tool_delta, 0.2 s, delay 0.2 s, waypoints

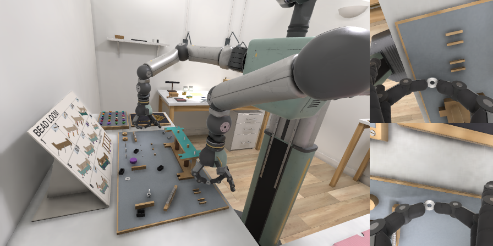R -201 422 933, 0 100 0, 82 0 57, 11, tips 0 -18 130, 23 87 141, 0 11 131, -23 92 138. L 122 422 506, 0 100 0, -100 0 -3, 12, tips 0 16 129, 23 -83 142, 0 -13 131, -23 -83 142. Camera 456, 3 37 93, 100 -9 0

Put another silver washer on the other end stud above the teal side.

R493504483500500501489t500505497i500505496m500493496r500500500 L500500488500499500488t500496498i500500500m500506497r500500500
